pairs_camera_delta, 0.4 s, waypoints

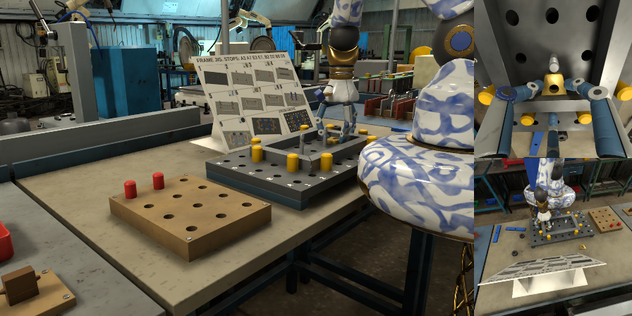R 266 -58 985, 2 96 29, -21 -28 94, 58, tips 0 -25 147, 24 14 148, -50 29 146. Base. Camera 298, -2 -96 -29

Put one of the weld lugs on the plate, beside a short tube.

position x=+0 y=+2 z=+4 grip=-15 thumb thumb_x=+0 thumb_y=+9 thumb_z=-3 index index_x=-9 index_y=-12 index_z=-5 middle middle_x=+0 middle_y=+0 middle_z=+0 | base forward=+0 left=+0 turn_left=+0.0
